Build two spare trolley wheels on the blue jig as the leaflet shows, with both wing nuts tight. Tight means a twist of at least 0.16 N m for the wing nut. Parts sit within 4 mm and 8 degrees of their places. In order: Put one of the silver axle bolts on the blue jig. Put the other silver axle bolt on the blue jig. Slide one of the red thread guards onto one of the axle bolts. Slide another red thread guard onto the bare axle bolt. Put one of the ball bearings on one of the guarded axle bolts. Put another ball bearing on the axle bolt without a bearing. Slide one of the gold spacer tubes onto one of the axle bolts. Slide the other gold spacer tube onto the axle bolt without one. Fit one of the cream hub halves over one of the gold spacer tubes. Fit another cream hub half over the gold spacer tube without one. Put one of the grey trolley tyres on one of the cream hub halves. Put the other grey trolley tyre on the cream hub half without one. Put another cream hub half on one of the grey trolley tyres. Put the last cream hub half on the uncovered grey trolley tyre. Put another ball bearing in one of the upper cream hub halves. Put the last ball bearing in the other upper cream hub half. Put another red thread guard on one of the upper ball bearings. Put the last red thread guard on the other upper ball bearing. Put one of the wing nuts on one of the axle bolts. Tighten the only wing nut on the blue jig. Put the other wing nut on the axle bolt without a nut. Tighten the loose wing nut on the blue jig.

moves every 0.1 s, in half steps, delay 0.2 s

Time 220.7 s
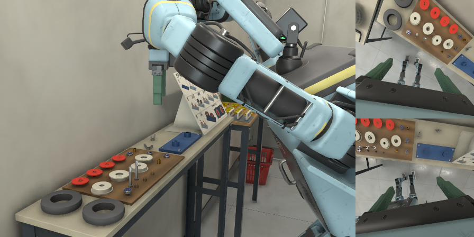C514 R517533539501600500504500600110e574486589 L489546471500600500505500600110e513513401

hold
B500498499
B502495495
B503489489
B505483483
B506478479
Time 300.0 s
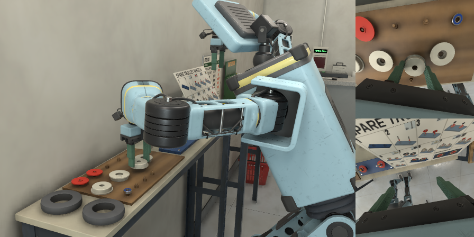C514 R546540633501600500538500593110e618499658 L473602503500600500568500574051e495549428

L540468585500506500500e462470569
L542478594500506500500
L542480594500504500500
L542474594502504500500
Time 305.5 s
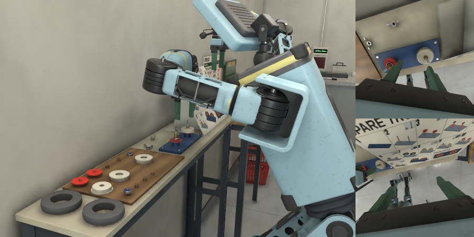C514 R546540634501600500538500593110e618499658 L507585578499600500575500566062e484534501

L456502406500484500500e485502402
L454502405498484500500e492502402
L454506405498486500500
L454510405498486500500
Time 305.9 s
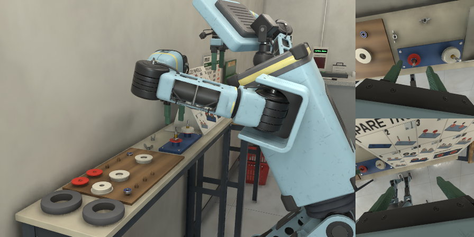C514 R546540634501600500538500593110e618499658 L497585558499600501567500574062e481535479

L453512407500484500500
L453512407500484500500
L453514407498486500500e522514404
L453516407498486500500e527512410
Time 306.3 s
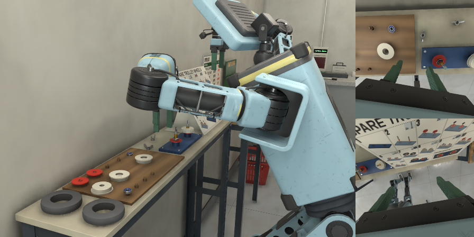C514 R546540634501600500538500593110e618499658 L488586540499600501559500581062e481538463

L455514408500486500500e532514415
L456514406500486500500
L454516405498484500500
L454514405498484500500
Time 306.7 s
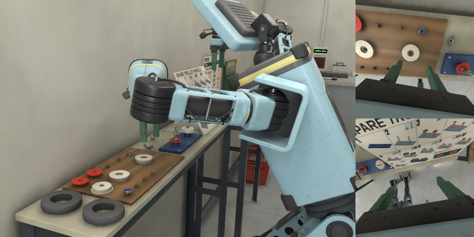C514 R546540634501600500538500593110e618499658 L477590518499600501549499587062e489542439

L453514407500486500500
L453514407500486502500
L455514408500484502500
L454514405500484500500e539506454
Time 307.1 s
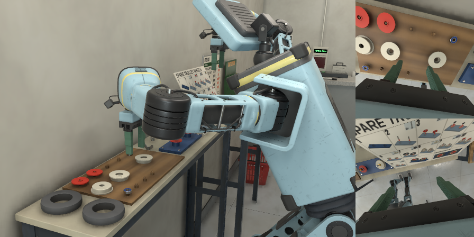C514 R546540634501600500538500593110e618499658 L467593498500600501539499592062e498546425

L455514408500486500500
L455514410500486500500
L457514416498486500500
L468510435498490502500
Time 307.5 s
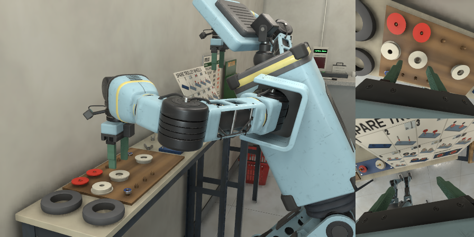C514 R546540633501600500538500593110e618499658 L457596478500600501529499596062e506548416

L481506459500494502500
L490502481
hold
L500500500
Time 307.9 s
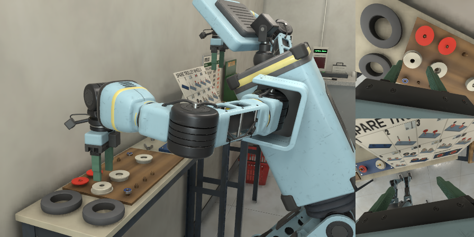C514 R546540633501600500538500593110e618499658 L451598466499600501523499597062e509549413

hold
hold
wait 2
L500508500
L500518500
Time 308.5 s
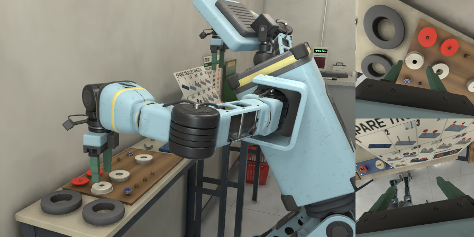C514 R546540633501600500538500593110e618499658 L451598465499600501522500597062e509549413

L500530500498498500500
L500534500
L500532500
L500522498
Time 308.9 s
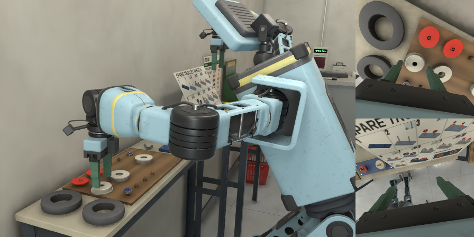C514 R546540633501600500538500593110e618499658 L451603465499600500522500598062e509550413

L500512500
hold
L500500500
L500500500500500500460
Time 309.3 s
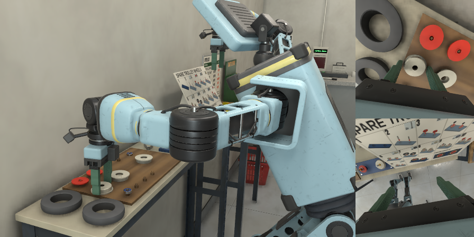C514 R546540633501600500538500593110e618499658 L451607465499600500522500598062e509551413

L500500500500500500460
L500500500500500500460
L500500500500500500490
L500500500500500500490
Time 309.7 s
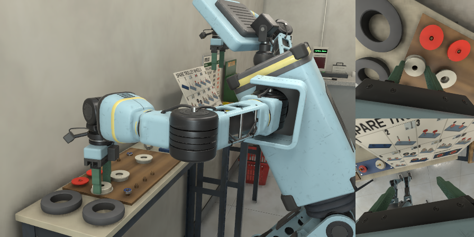C514 R546540633501600500538500593110e618499658 L451607465499600500521500598051e509551413

L500500500500500500490
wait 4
L503484505
L507468514500502500500
L520464539500508500500
L534470567500516500500e480484516
L544476588500520500500
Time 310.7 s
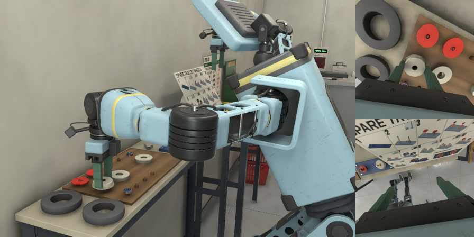C514 R546540633501600500538500593110e618499658 L453602469499600500524500597051e508550414

L548480595500520498500
L550484597500520498500
L552484598500520498500
L550484595500520500500e457482552
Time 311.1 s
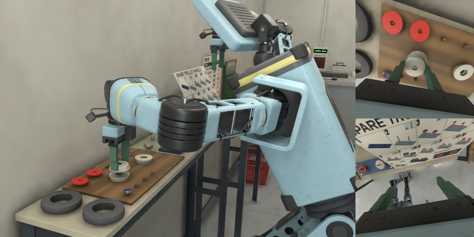C514 R546540634501600500538500593110e618499658 L462598486499600500536501593051e503548419

L550484597502520500500e458480560
L550482597502520498500e456480566
L550482597500520498500
L550482597500520500500
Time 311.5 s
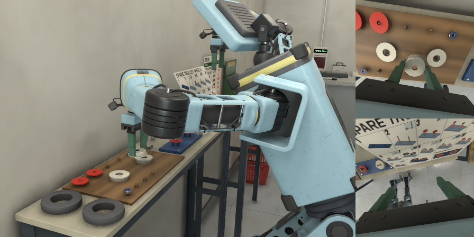C514 R546540634501600500538499593110e618499658 L473594507499600500550500587051e494545430

L550484595500520500500
L550484595500520500500
L550484595502520500500e476478597
L550482597502520500500e481478600
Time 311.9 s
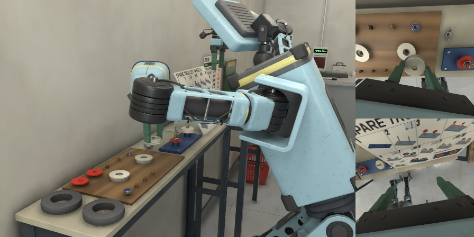C514 R546540633501600500538499593110e618499658 L484590527500600499562501578051e485541448

L550484597500520498500e487480602
L548486595500520498500
L546486588502518500500
L538490568502514500500
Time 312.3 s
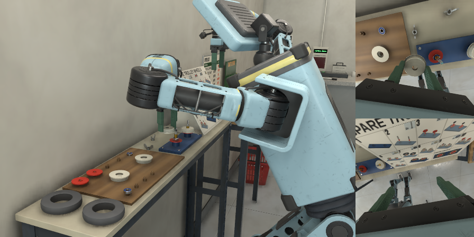C514 R546540634501600500538499593110e618499658 L496587550500600499574501567051e480536475

L525496545500510500500
L510498521
L503500507
L500500500502500500500
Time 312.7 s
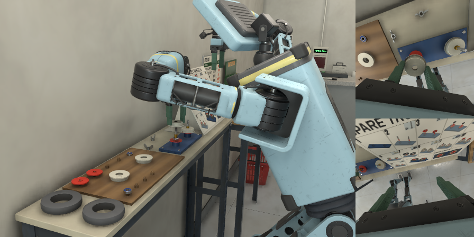C514 R546540634501600500538500593110e618499658 L501585561500600499579501561051e481535487

L500500500
hold
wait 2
L500508500
L500518500
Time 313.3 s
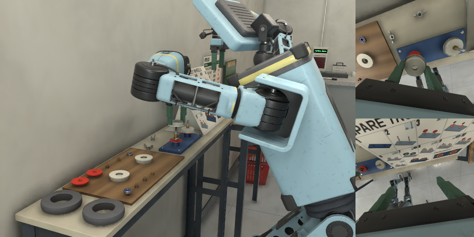C514 R546540634501600500538500593110e618499658 L501585561499600500579500561051e481535487

L500534500
L500544500
L500540498e498518502
L500530500e498506498
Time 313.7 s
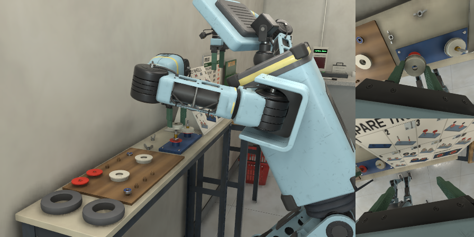C514 R546540634501600500538500593110e618499658 L501591561500600500579500561051e480539487

L500522500e498506498
L500514500
L500508500
hold
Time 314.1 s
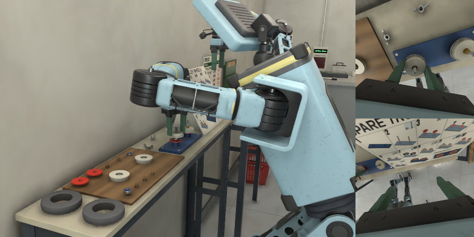C514 R546540634501600500538500593110e618499658 L501596561500600500579500561051e480540487

hold
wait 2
L500504500
L500508500
L500512500
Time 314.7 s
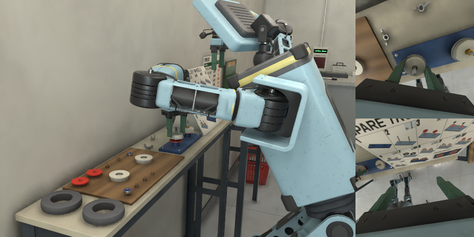C514 R546540633501600500538500593110e618499658 L501597561500600500579500561051e480541487

L500510500500500500514
L500506500500500500511
hold
hold
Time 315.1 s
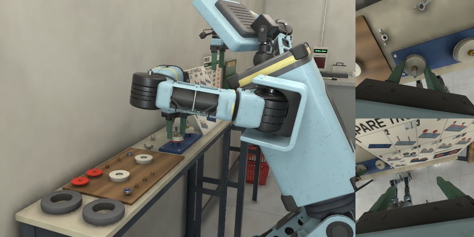C514 R546540633501600500538500593110e618499658 L501599561500600500579500561054e480542487

hold
hold
L500484500
L499464496
L493444478500496500500
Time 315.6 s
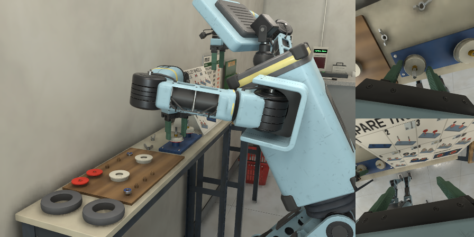C514 R546540633501600500538500593110e618499658 L501600561500600500579500561062e480542487

L487436460500492500540
L483456447500488500540
L479480440500486498540
L472500424498484498531e504498419
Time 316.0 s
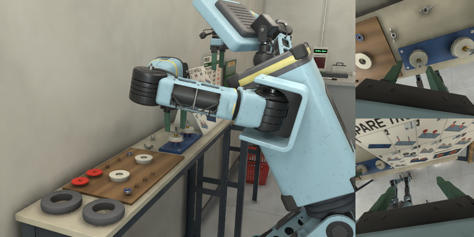C514 R546540634501600500538500593110e618499658 L500589557499600500578500563065e480537482

L468508407498480500500
L466510398500478500500
L466512396500478500500
L466510398500478500500
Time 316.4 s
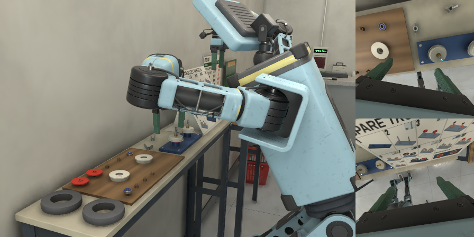C514 R546540634501600500538500593110e618499658 L494587541500600500569500572110e481537464

L466510398498478500500e540514398
L464510395498478500500e547514402
L464510397498476500500e552516405
L466512396500476500500e556520416
